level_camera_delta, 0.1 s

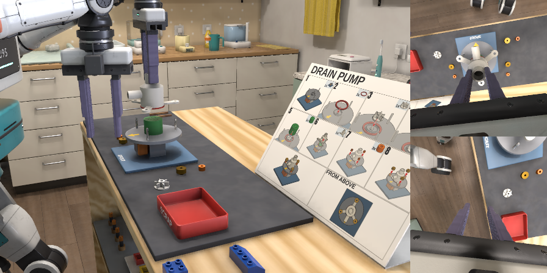R -208 258 808, 0 100 0, 100 0 4, 44. L -137 189 1035, 0 100 0, -39 0 92, 31. Camera 416, 0 32 95, 100 0 0

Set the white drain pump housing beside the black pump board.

L500500502500500500493
